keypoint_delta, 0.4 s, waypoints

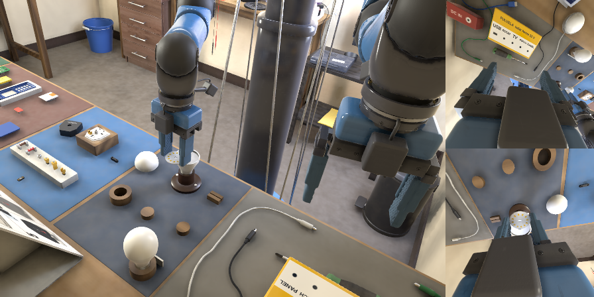R -60 464 588, 0 100 -1, -82 0 58, 43. L 185 288 298, 0 100 0, -95 0 30, 94. Base. Camera 570, 5 60 80, 100 -9 0

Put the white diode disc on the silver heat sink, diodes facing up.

R503501505496500503503500498 L500500500 B500500500
